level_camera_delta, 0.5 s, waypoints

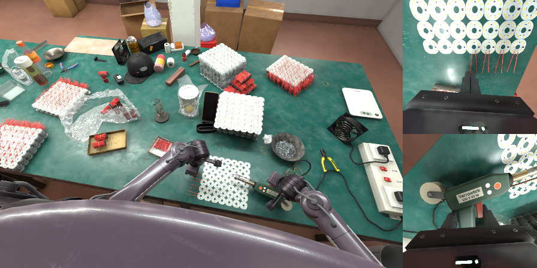R 320 753 221, 20 93 33, -79 -5 62, 54. L -41 789 301, -15 99 5, -30 0 -95, 0. Base. Head 12 58. Camera 1567, 0 85 53, 100 0 0

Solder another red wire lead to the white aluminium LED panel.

R528537451465527528491 L500500500 B500500500 E500500
